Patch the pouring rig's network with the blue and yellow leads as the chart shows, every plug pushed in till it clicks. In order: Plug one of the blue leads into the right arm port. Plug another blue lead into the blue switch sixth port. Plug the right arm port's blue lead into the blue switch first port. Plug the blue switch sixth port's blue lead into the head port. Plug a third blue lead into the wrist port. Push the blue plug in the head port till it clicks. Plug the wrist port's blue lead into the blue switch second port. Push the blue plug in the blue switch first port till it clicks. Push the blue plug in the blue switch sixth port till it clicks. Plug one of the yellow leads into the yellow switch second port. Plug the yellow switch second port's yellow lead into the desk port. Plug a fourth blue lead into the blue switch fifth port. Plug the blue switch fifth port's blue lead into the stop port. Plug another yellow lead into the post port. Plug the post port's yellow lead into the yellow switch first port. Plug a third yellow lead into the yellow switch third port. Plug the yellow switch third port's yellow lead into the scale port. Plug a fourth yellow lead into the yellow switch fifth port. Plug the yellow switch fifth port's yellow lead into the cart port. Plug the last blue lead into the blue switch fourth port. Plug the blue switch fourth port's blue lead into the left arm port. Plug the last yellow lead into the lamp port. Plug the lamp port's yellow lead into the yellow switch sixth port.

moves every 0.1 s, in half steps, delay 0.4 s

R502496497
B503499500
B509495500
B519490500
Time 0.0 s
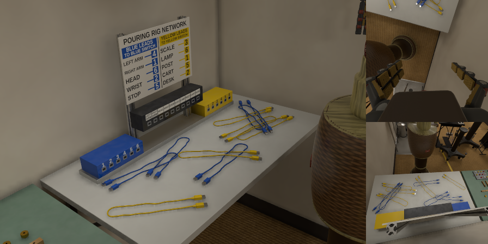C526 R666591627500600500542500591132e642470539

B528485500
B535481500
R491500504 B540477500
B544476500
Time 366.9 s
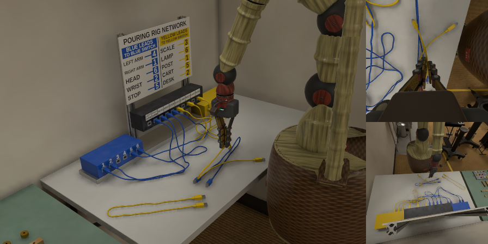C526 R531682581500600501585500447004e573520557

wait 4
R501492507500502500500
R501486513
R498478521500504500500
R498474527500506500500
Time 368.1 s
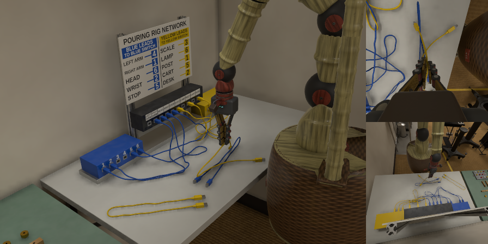C526 R530679584500600500584500445004e575520557

R495478532501508499500
R493480534501508499500
R492482532500510500500
R491482534500510500500
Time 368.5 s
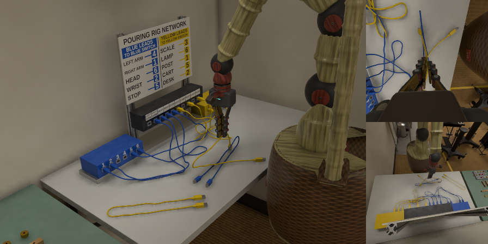C526 R529674590500600500581500441004e577518558

R492482535500510500500
R493484534501512501500
R493486534501512501500
R492486532501512499500
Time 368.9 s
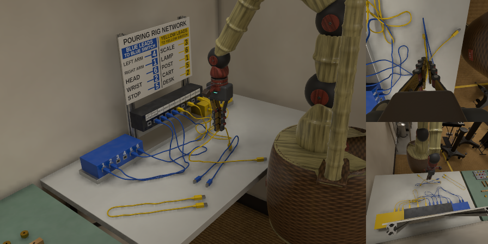C526 R527671597500600500576500436004e577518560

R488486534501512499500
R485490531500512500500
R483500519500510500500
R479508507501508501500
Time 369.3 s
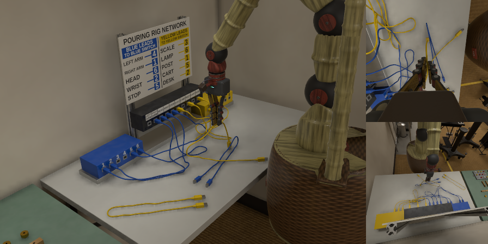C526 R525668604500600500571500430004e577518562

R479518492
R481522485501502501500
R483524483
R481522483
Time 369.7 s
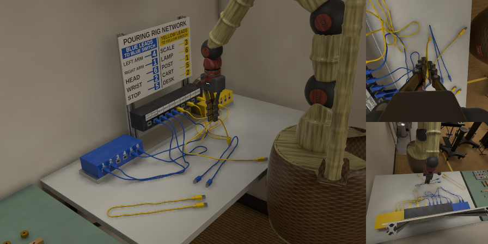C526 R521667609501600500565499424004e574519565

R481522483
R479522481
R481522480
R481524483
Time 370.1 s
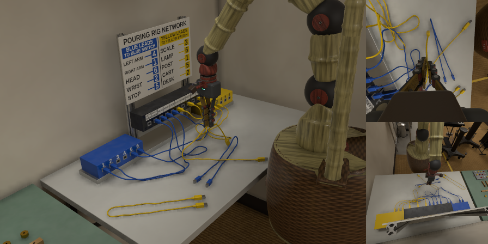C526 R517672607501600501564500423004e570522567

R482524484
R485526484
R486528485
R488530487
